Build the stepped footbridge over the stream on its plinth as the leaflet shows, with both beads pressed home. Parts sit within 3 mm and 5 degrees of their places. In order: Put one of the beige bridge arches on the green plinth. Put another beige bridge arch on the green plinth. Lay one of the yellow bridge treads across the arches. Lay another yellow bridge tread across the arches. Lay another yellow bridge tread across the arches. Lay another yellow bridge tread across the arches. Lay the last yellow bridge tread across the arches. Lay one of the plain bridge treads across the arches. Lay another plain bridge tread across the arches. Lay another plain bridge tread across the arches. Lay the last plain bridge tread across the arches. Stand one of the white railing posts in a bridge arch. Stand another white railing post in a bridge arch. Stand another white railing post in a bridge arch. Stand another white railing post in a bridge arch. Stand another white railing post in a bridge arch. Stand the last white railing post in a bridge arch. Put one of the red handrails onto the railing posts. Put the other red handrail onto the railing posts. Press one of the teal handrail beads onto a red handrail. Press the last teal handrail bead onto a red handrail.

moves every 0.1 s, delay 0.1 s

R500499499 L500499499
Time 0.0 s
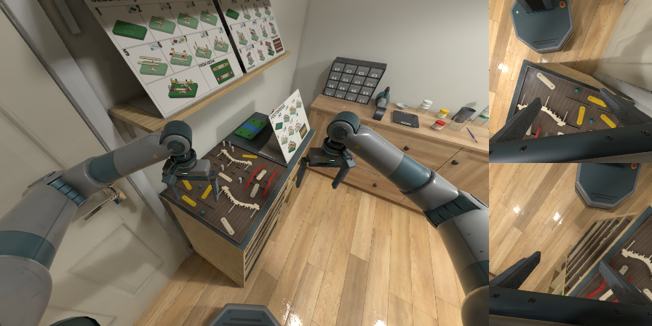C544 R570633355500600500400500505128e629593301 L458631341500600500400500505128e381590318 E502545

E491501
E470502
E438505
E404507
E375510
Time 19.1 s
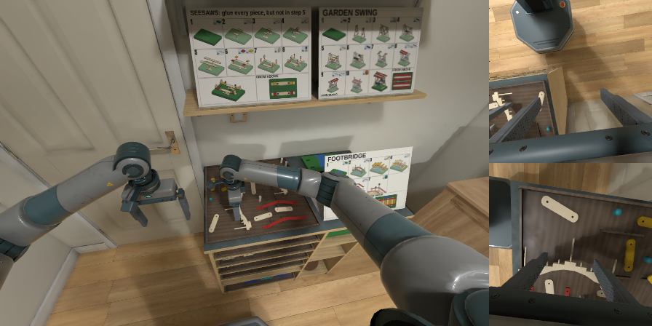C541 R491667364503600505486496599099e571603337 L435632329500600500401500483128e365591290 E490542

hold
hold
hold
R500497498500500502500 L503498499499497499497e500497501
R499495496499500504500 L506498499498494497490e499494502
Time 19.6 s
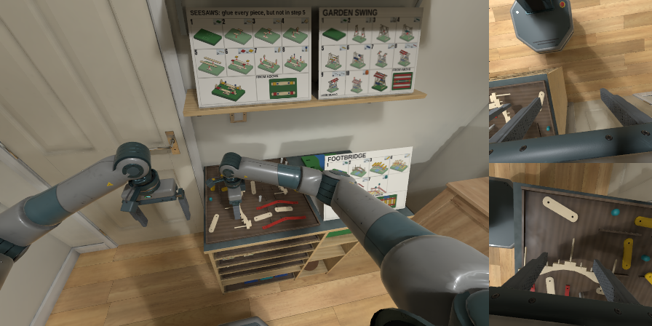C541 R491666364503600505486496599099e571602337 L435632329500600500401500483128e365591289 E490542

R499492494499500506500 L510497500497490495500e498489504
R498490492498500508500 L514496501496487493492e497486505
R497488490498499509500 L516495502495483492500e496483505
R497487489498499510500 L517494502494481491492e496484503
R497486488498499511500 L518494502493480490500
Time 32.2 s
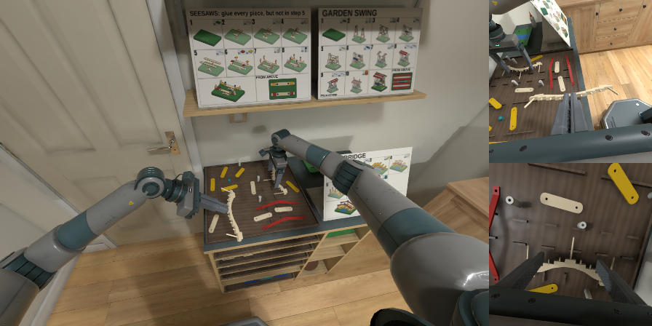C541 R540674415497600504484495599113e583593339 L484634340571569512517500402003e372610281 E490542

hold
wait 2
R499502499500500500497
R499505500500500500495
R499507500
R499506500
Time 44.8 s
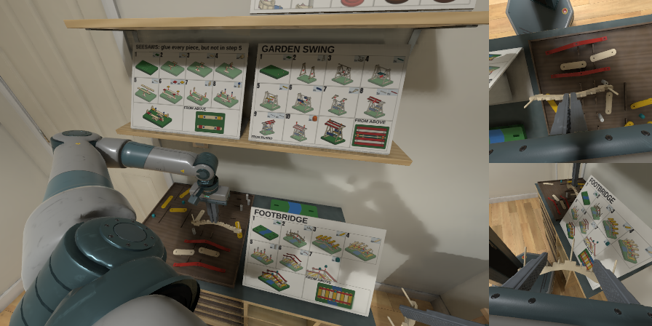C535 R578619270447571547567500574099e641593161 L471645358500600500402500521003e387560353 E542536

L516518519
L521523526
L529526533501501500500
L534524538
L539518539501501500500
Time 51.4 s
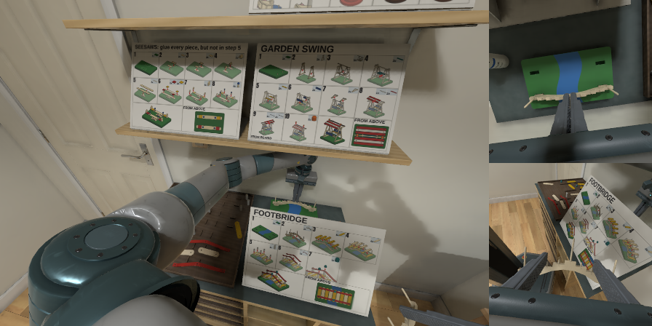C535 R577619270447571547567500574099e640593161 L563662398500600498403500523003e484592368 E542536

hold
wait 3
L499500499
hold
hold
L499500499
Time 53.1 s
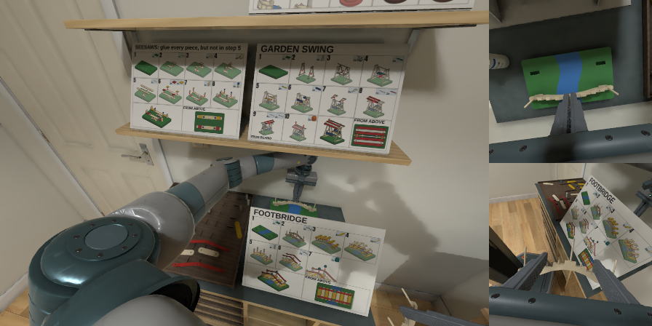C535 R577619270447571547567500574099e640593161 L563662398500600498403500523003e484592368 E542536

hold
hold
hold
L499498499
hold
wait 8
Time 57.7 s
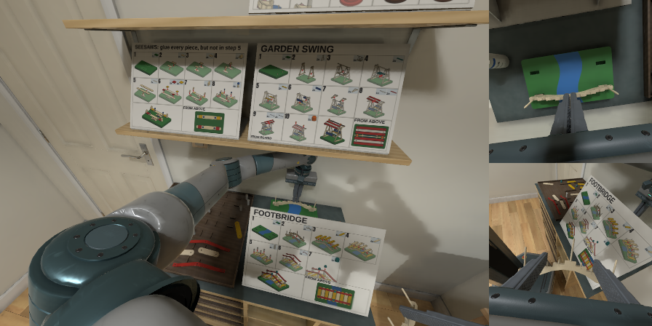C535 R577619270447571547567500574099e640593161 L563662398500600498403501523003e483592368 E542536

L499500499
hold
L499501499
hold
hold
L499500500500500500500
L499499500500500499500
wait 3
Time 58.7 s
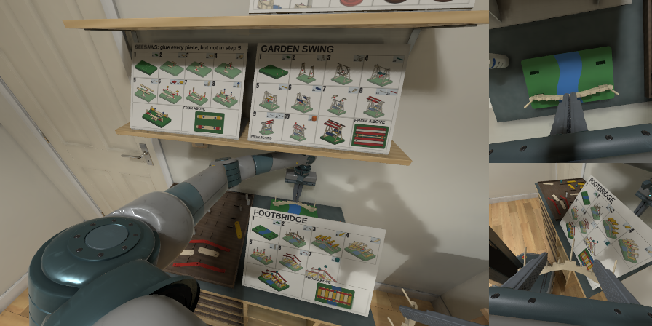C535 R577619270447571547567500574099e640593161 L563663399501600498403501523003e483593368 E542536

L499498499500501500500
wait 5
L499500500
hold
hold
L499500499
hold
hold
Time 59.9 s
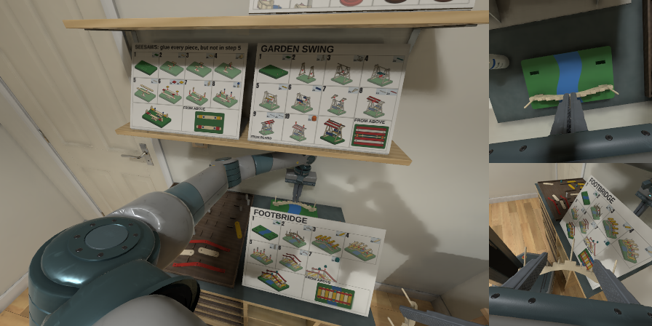C535 R577619270447571547567500574099e640593161 L563663399501600498403501524003e483593368 E542536

L499501500500500501500
hold
hold
L500502499
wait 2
L499501499500500500500
L498500500500500499500
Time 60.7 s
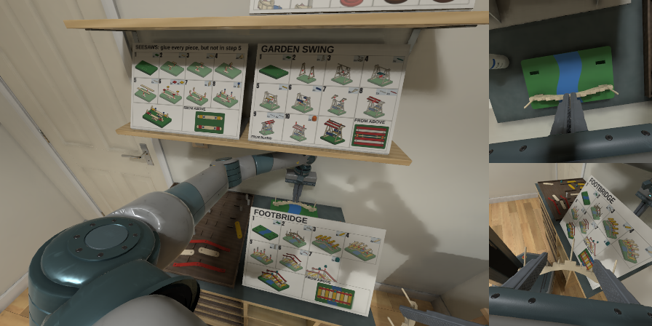C535 R577619270447571547567500574099e641593161 L564663399501600498403501523003e484593369 E542536

hold
hold
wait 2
L499499499
hold
hold
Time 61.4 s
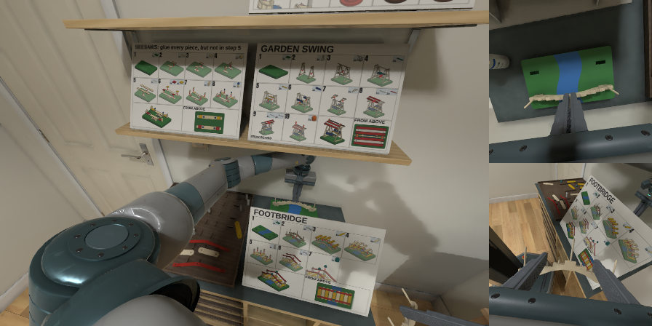C535 R577619270447571547567500574099e640593161 L563663399502600498403502523003e482593369 E542536

hold
L498498499
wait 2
L499499499
hold
L499500499
hold
L499500500
hold
L500499500
hold
L500499499
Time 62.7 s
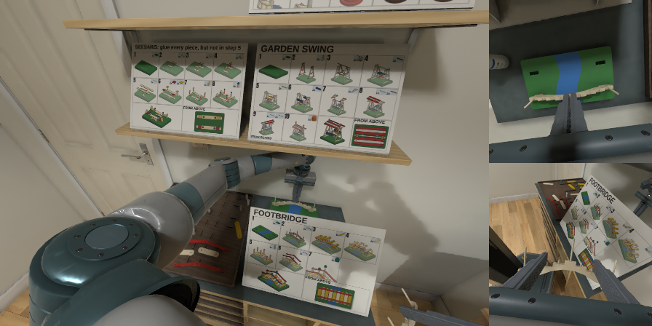C535 R577619270447571547567500574099e640593161 L563663399501600498403502523003e482593369 E542536

hold
L499500499
hold
L498500499
hold
hold
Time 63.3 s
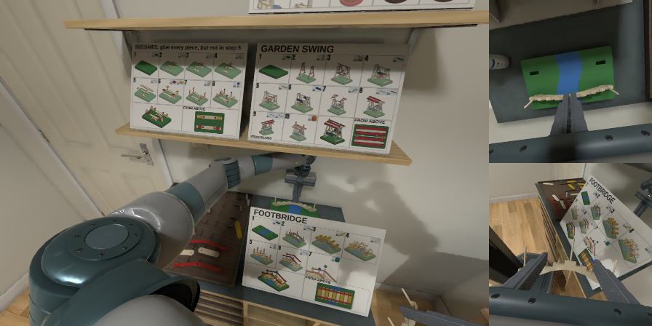C535 R577619270447571547567500574099e640593161 L563663398501600498403502524003e483593368 E542536

L498499500
L499499500
hold
hold
L499499499
hold
hold
L499500499
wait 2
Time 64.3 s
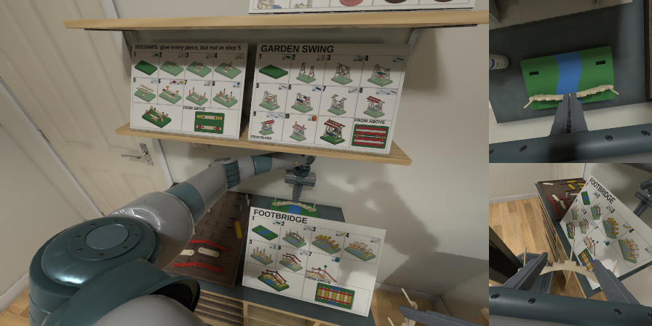C535 R577619270447571547567500574099e640593161 L563664398501600498403502523003e482593368 E542536

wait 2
L499500499500500501500
L500501499
hold
L500501499500500501500
L499501499
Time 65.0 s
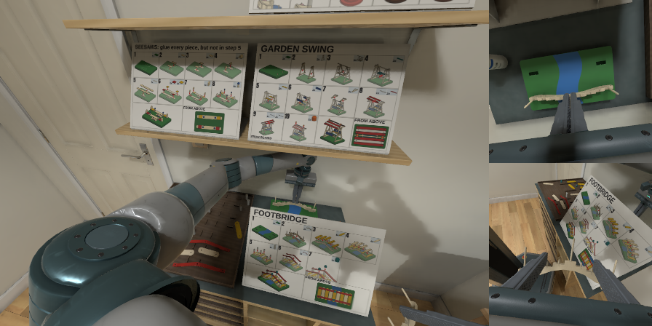C535 R577619270447571547567500574099e640593161 L563664398500600498403501523003e483593368 E542536

L499501499
L499501499
L499501499
L499501499
L499501499
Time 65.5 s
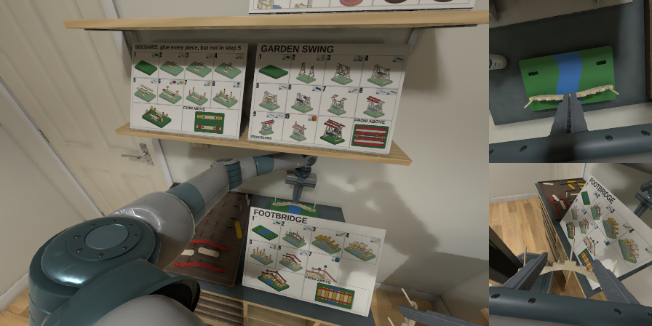C535 R577619270447571547567500574099e640593161 L563665398500600498403500524003e484593368 E542536

hold
hold
L499501499500500500519
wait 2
L499500500
L498497497
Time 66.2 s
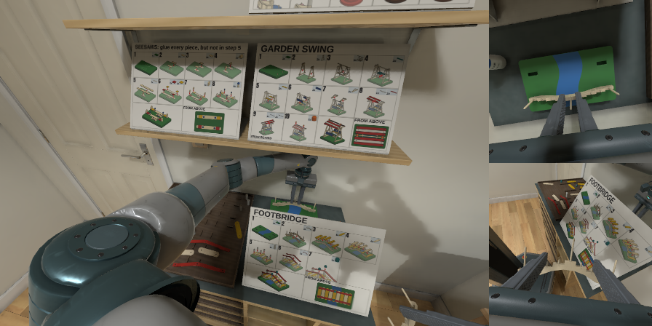C535 R577619270447571547567500574099e640593161 L563665398499600498403500524022e484593368 E542536

L496493493
L493491485
L490491478501499499500
L488493475
L488494476501498500500
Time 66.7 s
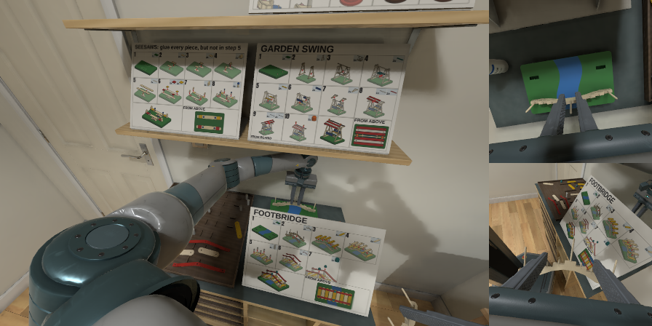C535 R577619270447571547567500574099e640593161 L562663395500600499403500523022e481594368 E542536

L490496481
hold
L497498494500500500500
hold
hold
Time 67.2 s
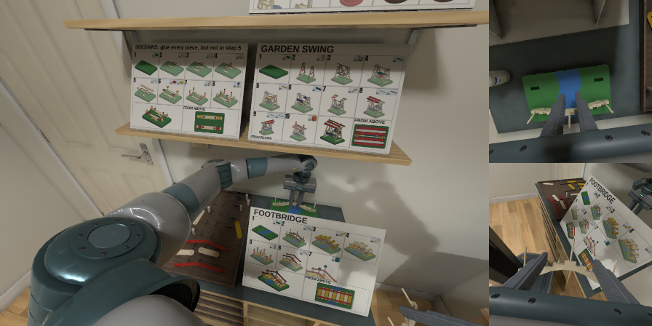C535 R577619270447571547567500574099e640593161 L559662388500600500402500522022e476595369 E542536

hold
R497498502 L489499498e493504499
R495497505 L478498497
R492495509 L463497496
R489494513 L451496495
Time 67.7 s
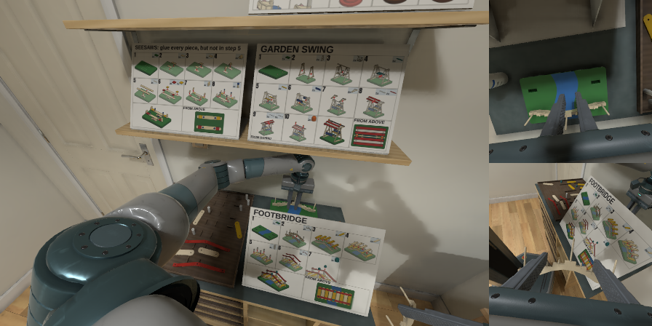C535 R576619271447571547567500574099e640594162 L555662387500600500402500522022e473596369 E542536

R487493516 L441496494
R486493518 L434497494
R485492519 L430498495
R485492519 L428499496
R486492519 L428499498
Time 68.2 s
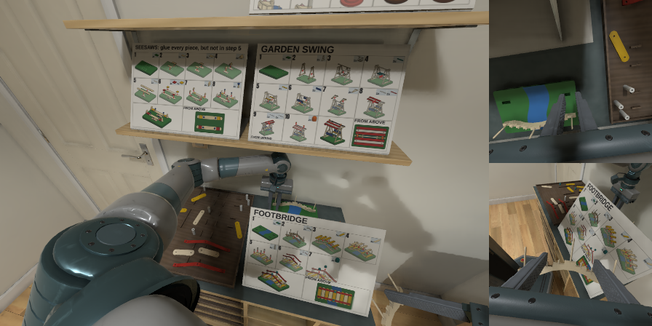C535 R572616278447571547567500574099e642598172 L531661386500600501402500522022e450595370 E542536

R486492519 L429499498
R486492519 L430498495
R486493519 L432496489
R486492519 L436495476
R487492518 L440495465
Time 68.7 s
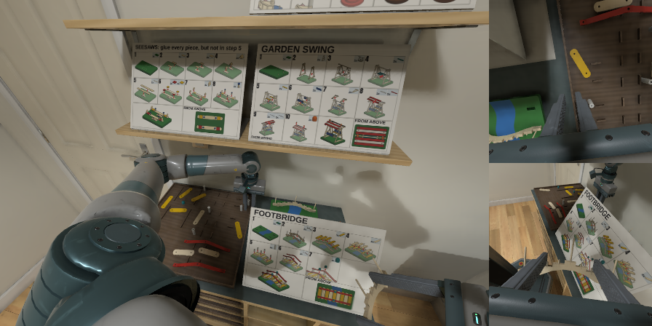C535 R567614286447571547567500574099e642601186 L503661384500600500402500522022e422588367 E542536

R487492518 L445495455
R486493518 L448495449499499500500
R486493518 L455489445497494500500
R485492518 L463482443496489500500
R484493517 L474475444494483501500
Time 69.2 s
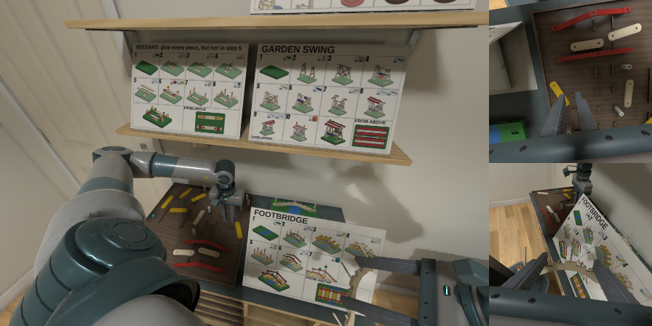C535 R561611294447571547567500574099e641603202 L481657364501600499401501517022e397573358 E542536

R483493516 L484470446492480501500
R482494514 L493464450490478500500
R481495513 L499459454489477500500
R480495512 L507451459487478498500
R478495511 L514445465485479497500
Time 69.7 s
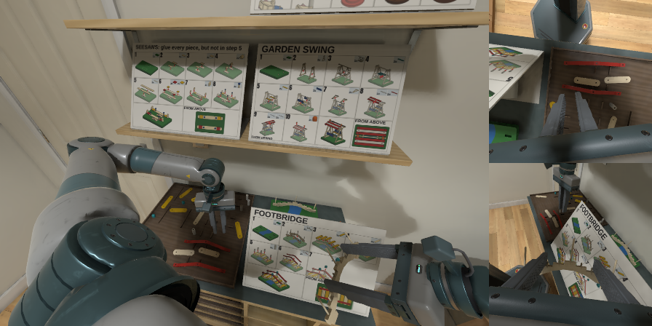C535 R553609301447571547567500574099e638603215 L477643345503599488401501488022e391565355 E542536

R478495510 L519440470484480496500
R477495509 L521438473483481495500
R477495508 L523436473483481495500
R477496507 L525437473483481494504
R477496507 L532441474483481493500
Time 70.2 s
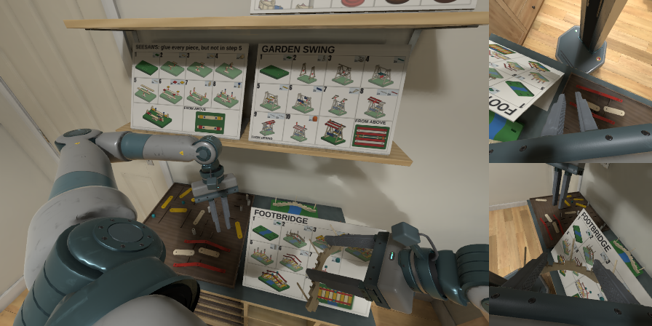C535 R545607305447571547567500574099e635604224 L484622334513595471407502464022e390560355 E542536

R478496507 L540448477484482491500
R478495508 L549455479484482490500
R478495508 L555460482484482489500
R479495508 L557464483485483489500
R480496508 L554467483486484489500
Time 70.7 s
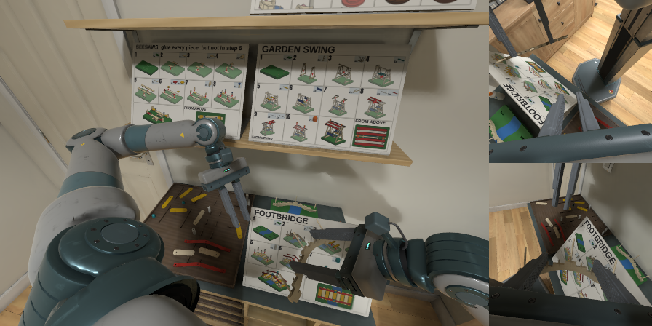C535 R536606309447571547567500574099e630604235 L501603326533584457419501441026e394561358 E542536

R482497506 L545471485488486490500
R485498505 L537476487490488492500e514507508
R488498503 L528481489493491493500
R492498503 L522485491495493495500
R495498501 L514491494
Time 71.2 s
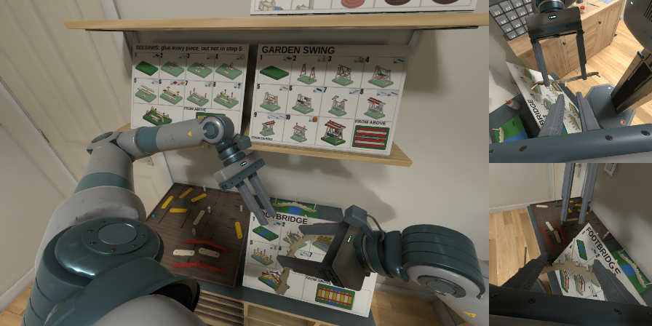C535 R530606312448571547567500574099e625605243 L518593321551572453432500427026e403567363 E542536

L508495496498498498500
hold
hold
hold
hold
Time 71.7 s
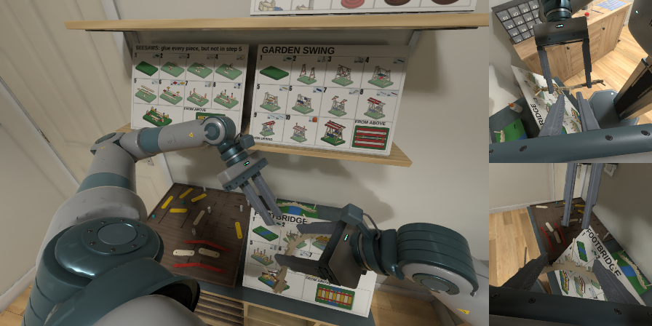C535 R529605312447571547567500574099e624605244 L520592320553570452433500426026e404567363 E542536

hold
R501499498 L501499498
hold
L501499498
L501499498
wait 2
L504505495500500500503e507510504
L508510491500500500493
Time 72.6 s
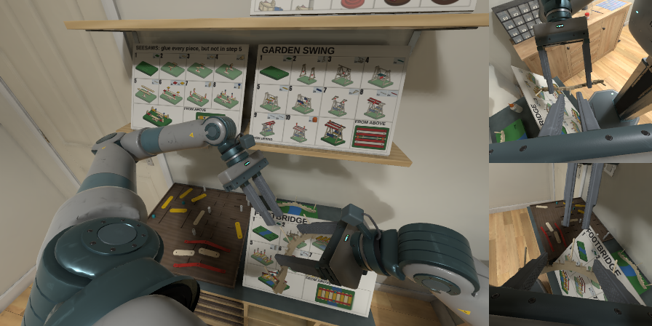C535 R529605312447571547567500574099e625605244 L520592320553570452433500426029e404567364 E542536

L513517486500500500492
L516519484
R501499498 L516520484
L514518485500500500496
L512513488
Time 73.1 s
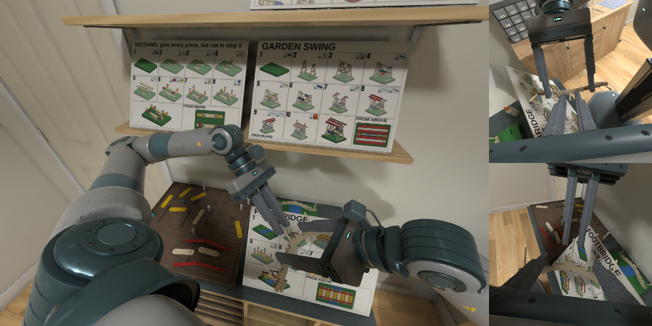C535 R529603312447571547567500574099e625603245 L526598315553570452433500426015e411573366 E542536

L509510490
L507507492
L505506494
L503504495
hold
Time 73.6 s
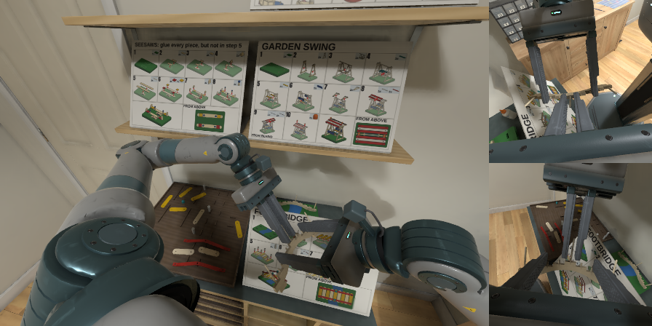C535 R529603312447571547567500574099e625603245 L529601312553570452433500426015e415576367 E542536

hold
L500499498501500500494
hold
L500499498500500500497
hold
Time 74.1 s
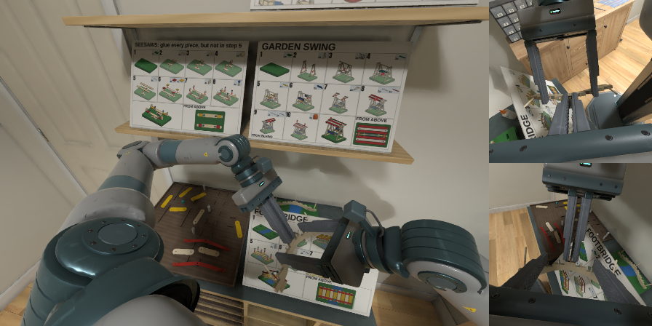C535 R529603312447571547567500574099e625603245 L529601312553571453433500426003e415576367 E542536

L500499498500500500497
hold
hold
hold
R500499499500500500514
hold
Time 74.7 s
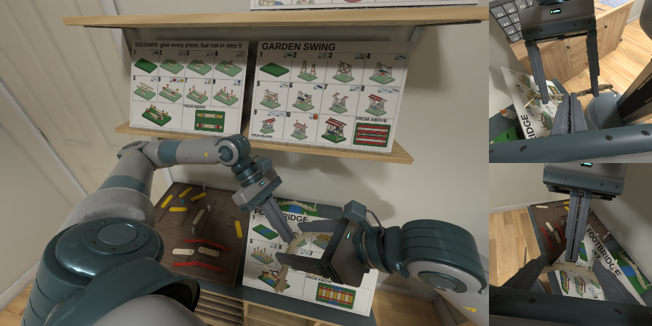C535 R529603312447571547567500574110e625603245 L529601312553571452433500426003e415576367 E542536

hold
hold
R502496495
R507491491
R514483485
R522477480
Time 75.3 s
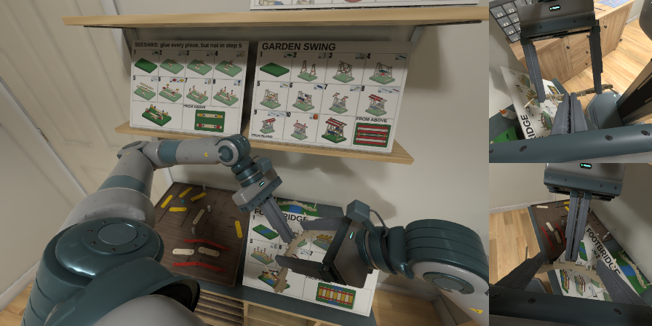C535 R531601310447571547567500574113e627601243 L529601312553570452433500426003e416576367 E542536

R530477473
R539483468
R545491464
R548498461
R548502461
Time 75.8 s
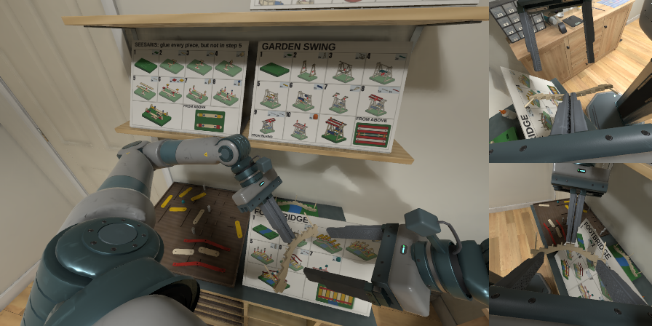C535 R546595298447571547567500574113e638597227 L529601312553570452433500426003e415576367 E542536

R546504463
R542504467
R536504471
R529503476
R522502481
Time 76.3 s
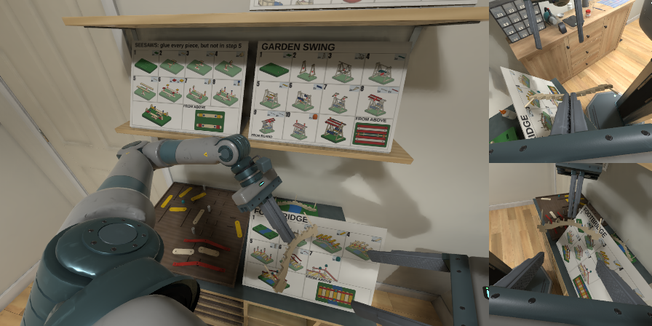C535 R562597286447571547567500574113e644596201 L529601312553571452433500426003e415576368 E542536

R515501486
R508500492
hold
hold
hold
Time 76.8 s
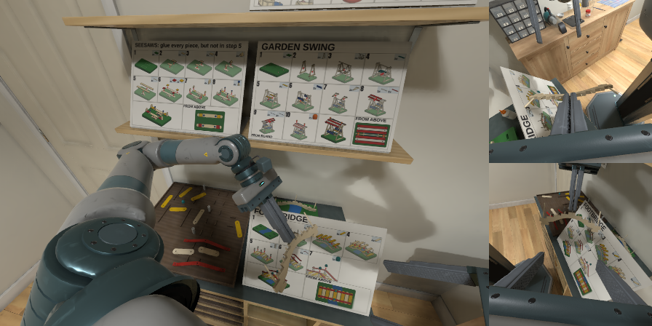C535 R566597283447571547567500574113e645595194 L529601312553571452433500426003e415576368 E542536

hold
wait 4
L493495502501500502500
L485489505503501503500
L474481510505502506500
L464476513507504508500
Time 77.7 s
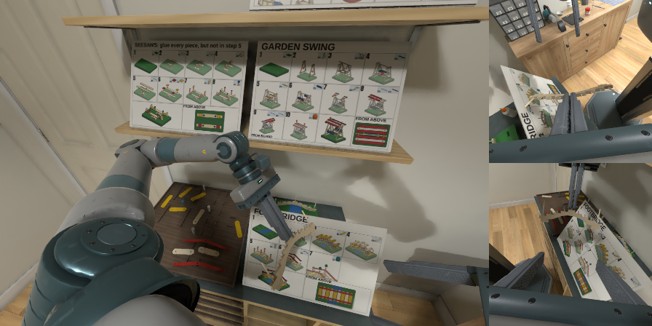C535 R566597283447571547567500574113e645595194 L526600313551572453433500426003e414575368 E542536

L453478518510506510500
L444484522512509511500
L438491525514511512500
L436497527515513512500
L435499528515513513500
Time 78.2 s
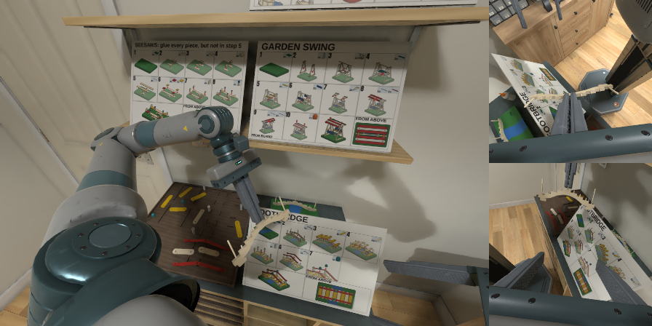C535 R566597283447571547567500574113e645595194 L504593323535586463424502435003e402562363 E542536

L435501528515513513500e469476480
L436503529515514513500
L440509528515515512500
L450523526514517510500
L462537525513519507500
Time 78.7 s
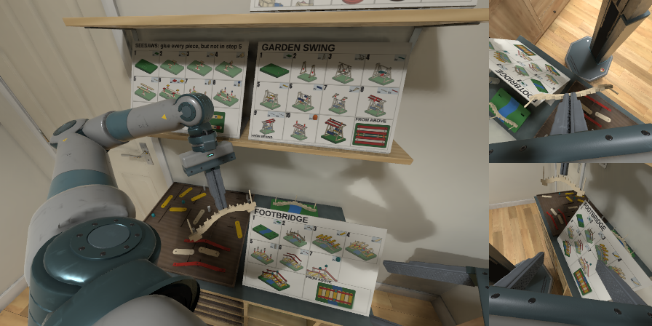C535 R566597283447571547567500574113e645595194 L480596335514596477413501451003e388553354 E542536

L472547525512520506500
L478551526511521505500
L480552526511521504500
L482553526511521503500
R499499498 L487554525510522502500
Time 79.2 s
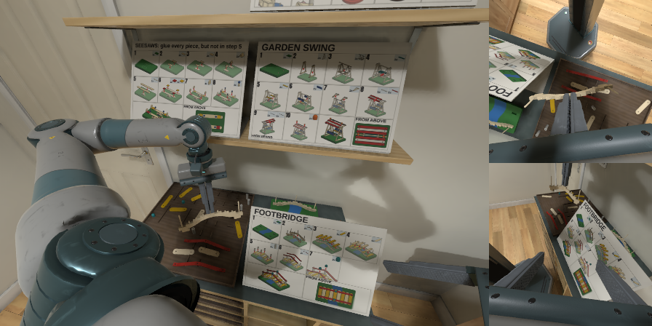C535 R566597283447571547567500574113e645595194 L471615345504599487403500475003e384551350 E542536

L493556524509522502500
L498557523507523501500
R500500499 L503558523506523500500
L507557526505522500500
L511553529505519500500
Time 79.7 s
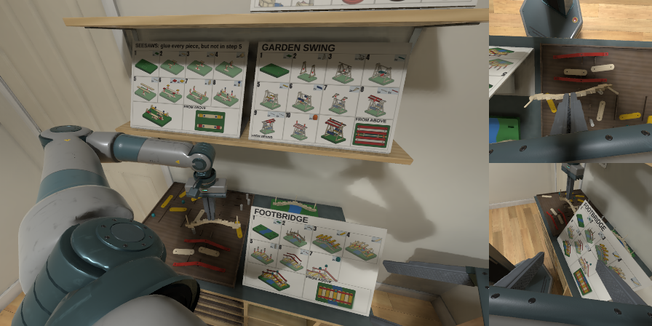C535 R566597283447571547567500574113e645595194 L470638355500600496400500506003e386556351 E542536

L516544531503514500500
L520533532
L520524529e522524513
L517517524
L511510515
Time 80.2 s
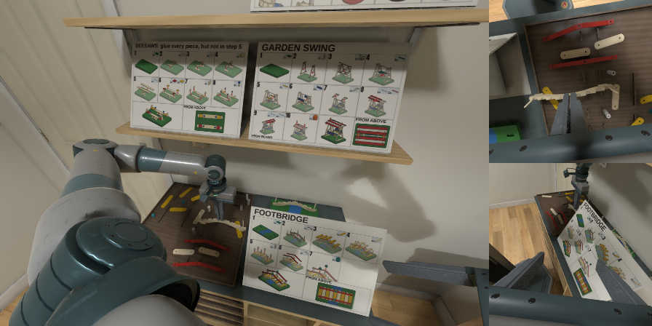C535 R566598283447571547567500574113e645596194 L476654367499600499402500522003e393568356 E542536

L506505507
L502500501501500499500
hold
hold
L500499499
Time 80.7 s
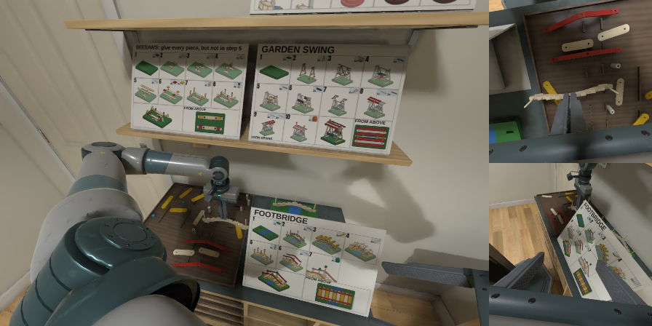C535 R566599283447571547567500574113e644596193 L478657370500600500402500522003e396571358 E542536

L504499502
L510499507
L520500514
L531502521
L540502528
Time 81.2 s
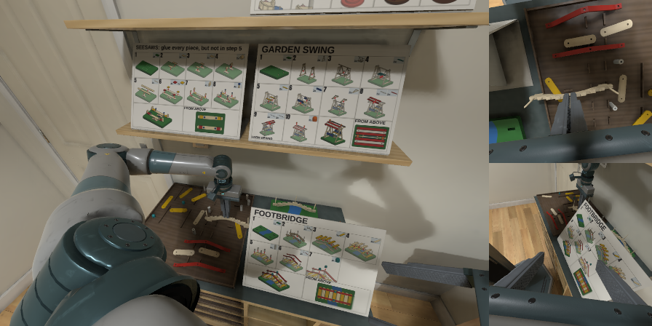C535 R566599283447571547567500574113e645596193 L482657373500600500402500522003e398573359 E542536

L547502532
L553500531
L557499525
L560498517
L562498509
